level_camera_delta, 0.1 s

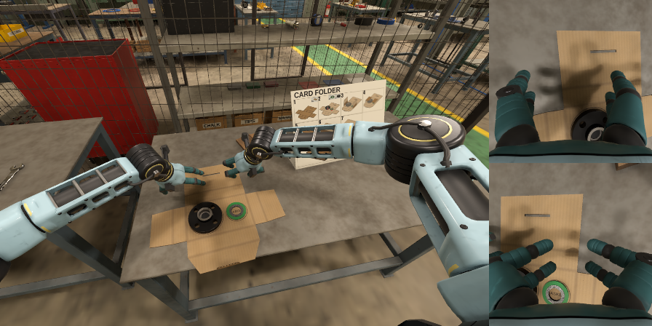R -17 518 483, -31 88 36, 93 19 32, 41, tips 19 -29 113, 19 28 113, -19 29 113, -19 -29 113. L -209 519 433, 10 88 46, 97 -18 15, 112, tips 19 66 132, 19 -66 131, -19 -66 131, -19 66 131. Base. Camera 584, 0 70 71, 100 0 0

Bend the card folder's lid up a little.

R479512566504499501500t500500500i500501501m500500501r500499500 L488512570504500501500t500500500m500500500r500500500 B500500500
